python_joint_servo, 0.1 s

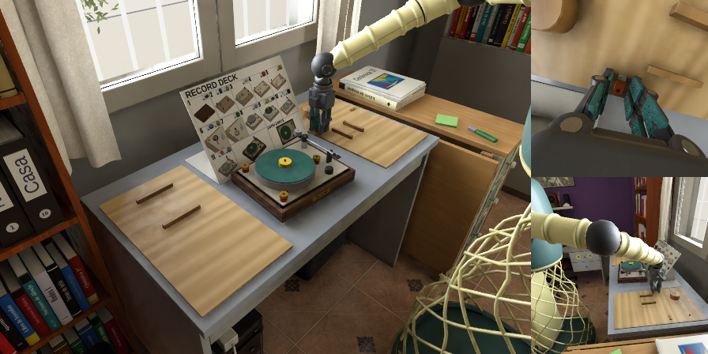R joints 82 15 64 73 90 61 -39, 814 15 31, 0 0 -100, -99 -15 0, 29. Torso joints 780. Base. Camera -58 887 734, 64 -46 -61, -59 -81 -1
arm.servo_j([1.426, 0.270, 1.116, 1.283, 1.571, 1.061, -0.678])
arm.gripper.move(0.029)
torso.move(0.780)
base.move(0.000, 0.000, 0.000)

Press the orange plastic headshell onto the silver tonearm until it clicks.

arm.servo_j([1.425, 0.270, 1.115, 1.282, 1.571, 1.060, -0.678])
